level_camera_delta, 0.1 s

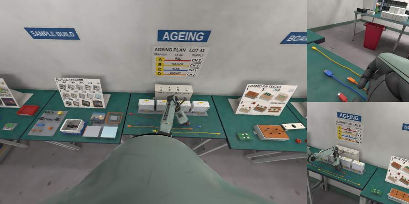R 291 850 392, 42 90 9, 22 0 -98, 11, tips 22 35 129, 24 77 130, 8 52 90, -13 48 79. Base. Camera 1676, 0 82 58, 100 0 0

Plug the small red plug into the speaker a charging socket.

R506510498498522505501t500500500i500500500m500500500r500500500 B500500500
